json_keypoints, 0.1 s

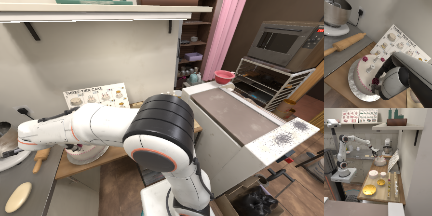R 470 448 1058, 0 0 -100, 99 11 0, 11, tips 22 43 176, 22 88 178, 9 64 89, -15 61 79, -31 59 72. Base. Camera 19 129 1599, 70 -26 -66, -35 -94 0
{"arm": {"points": [469.4, 448.4, 1177.5, 454.0, 446.8, 1057.5, 485.3, 450.2, 1057.5], "thumb": [22.1, 42.9, 176.3], "index": [22.3, 87.8, 178.5], "middle": [9.4, 63.5, 89.0], "ring": [-14.7, 60.9, 79.4], "little": [-31.3, 59.3, 71.9]}, "base": [0.0, 0.0, 0.000]}

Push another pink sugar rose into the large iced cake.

{"arm": {"points": [469.5, 448.6, 1176.6, 459.9, 447.5, 1056.6, 479.7, 449.7, 1056.6], "thumb": [22.7, 50.0, 174.6], "index": [23.2, 80.9, 176.8], "middle": [9.2, 63.2, 89.6], "ring": [-15.1, 61.4, 79.0], "little": [-30.7, 59.2, 71.9]}, "base": [0.0, -0.1, 0.000]}
